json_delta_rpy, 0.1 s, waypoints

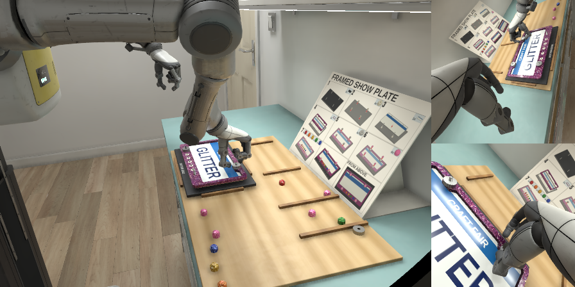R 580 19 45, 0 0 -100, 94 35 0, 16, tips 16 28 122, 18 73 123, 7 47 80, -11 43 71. L 431 388 211, 0 0 -100, -71 71 0, 18, tips 16 -27 122, 17 -75 124, 7 -47 80, -11 -43 72. Base. Camera 364 -861 500, 17 91 -39, 98 -21 -7

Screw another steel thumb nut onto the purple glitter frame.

{"right": {"position": {"x": -10.6, "y": -21.9, "z": -0.2}, "rotation": {"roll": 0.3, "pitch": 0.1, "yaw": -0.2}, "thumb": {"thumb_x": 0.2, "thumb_y": 0.3, "thumb_z": -0.2}, "index": {"index_x": -0.1, "index_y": -0.7, "index_z": -0.4}, "middle": {"middle_x": 0.0, "middle_y": 0.0, "middle_z": 0.1}, "ring": {"ring_x": 0.0, "ring_y": 0.0, "ring_z": 0.1}}, "left": {"position": {"x": -0.4, "y": -1.4, "z": 0.6}, "rotation": {"roll": -0.1, "pitch": 0.0, "yaw": 0.2}, "grip": 0.18, "thumb": {"thumb_x": -0.4, "thumb_y": -0.2, "thumb_z": -0.1}, "index": {"index_x": -0.8, "index_y": 0.3, "index_z": -0.4}, "middle": {"middle_x": -0.1, "middle_y": -0.1, "middle_z": 0.6}, "ring": {"ring_x": 0.0, "ring_y": -0.9, "ring_z": -0.4}}, "base": {"forward": -0.1, "left": -0.1, "turn_left": 0.0}}
